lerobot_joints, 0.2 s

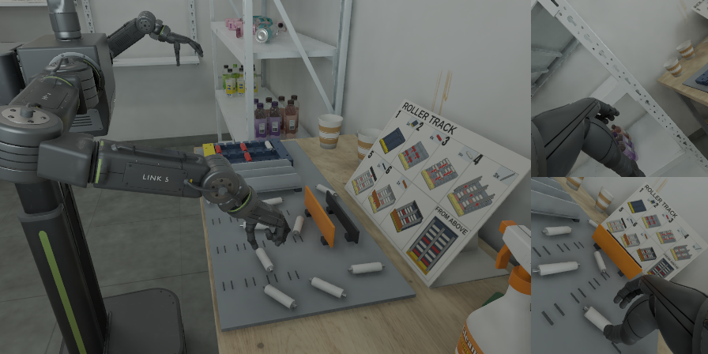R joints 90 98 -109 102 88 -34 -3, 426 -505 65, 0 0 -100, 99 10 0, 34, tips 13 16 104, 20 62 105, 5 63 105, -8 34 55, -18 33 50. L joints 133 116 -104 130 78 -68 16, 389 439 281, 31 0 -95, -95 0 -31, 81, tips 13 10 103, 18 -89 104, 3 -90 105, -11 -90 102, -24 -88 86. Torso joints 785. Base. Camera 252 -1100 541, 25 85 -46, 96 -28 0
{"right_j1.pos": 90.2, "right_j2.pos": 98.3, "right_j3.pos": -109.0, "right_j4.pos": 101.7, "right_j5.pos": 88.2, "right_j6.pos": -34.4, "right_j7.pos": -3.1, "right_grip.pos": 42, "right_thumb_x.pos": 12.9, "right_thumb_y.pos": 15.9, "right_thumb_z.pos": 104.4, "right_index_x.pos": 19.7, "right_index_y.pos": 62.1, "right_index_z.pos": 105.0, "right_middle_x.pos": 5.1, "right_middle_y.pos": 62.8, "right_middle_z.pos": 105.1, "right_ring_x.pos": -8.5, "right_ring_y.pos": 34.2, "right_ring_z.pos": 55.4, "right_little_x.pos": -18.2, "right_little_y.pos": 32.5, "right_little_z.pos": 50.2, "left_j1.pos": 133.1, "left_j2.pos": 115.8, "left_j3.pos": -103.6, "left_j4.pos": 130.1, "left_j5.pos": 77.7, "left_j6.pos": -68.1, "left_j7.pos": 16.0, "left_grip.pos": 100, "left_thumb_x.pos": 12.7, "left_thumb_y.pos": 10.3, "left_thumb_z.pos": 103.3, "left_index_x.pos": 17.7, "left_index_y.pos": -89.0, "left_index_z.pos": 104.3, "left_middle_x.pos": 3.3, "left_middle_y.pos": -89.5, "left_middle_z.pos": 105.2, "left_ring_x.pos": -10.6, "left_ring_y.pos": -90.1, "left_ring_z.pos": 102.1, "left_little_x.pos": -23.7, "left_little_y.pos": -87.9, "left_little_z.pos": 85.7, "t1.pos": 785.0, "forward.pos": 0.0, "left.pos": 0.0, "turn_left.pos": 0.0}

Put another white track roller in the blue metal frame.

{"right_j1.pos": 89.8, "right_j2.pos": 98.2, "right_j3.pos": -109.5, "right_j4.pos": 101.2, "right_j5.pos": 88.2, "right_j6.pos": -33.5, "right_j7.pos": -3.5, "right_grip.pos": 42, "right_thumb_x.pos": 13.0, "right_thumb_y.pos": 15.9, "right_thumb_z.pos": 104.4, "right_index_x.pos": 19.7, "right_index_y.pos": 61.4, "right_index_z.pos": 105.0, "right_middle_x.pos": 5.1, "right_middle_y.pos": 62.9, "right_middle_z.pos": 105.1, "right_ring_x.pos": -8.5, "right_ring_y.pos": 34.3, "right_ring_z.pos": 54.9, "right_little_x.pos": -18.0, "right_little_y.pos": 32.5, "right_little_z.pos": 50.2, "left_j1.pos": 133.1, "left_j2.pos": 115.8, "left_j3.pos": -103.5, "left_j4.pos": 130.1, "left_j5.pos": 77.7, "left_j6.pos": -68.1, "left_j7.pos": 16.0, "left_grip.pos": 100, "left_thumb_x.pos": 12.6, "left_thumb_y.pos": 10.3, "left_thumb_z.pos": 103.3, "left_index_x.pos": 17.8, "left_index_y.pos": -89.0, "left_index_z.pos": 104.3, "left_middle_x.pos": 3.3, "left_middle_y.pos": -89.5, "left_middle_z.pos": 105.2, "left_ring_x.pos": -10.6, "left_ring_y.pos": -90.1, "left_ring_z.pos": 102.1, "left_little_x.pos": -23.7, "left_little_y.pos": -87.9, "left_little_z.pos": 85.7, "t1.pos": 785.0, "forward.pos": 0.0, "left.pos": -0.1, "turn_left.pos": 0.0}
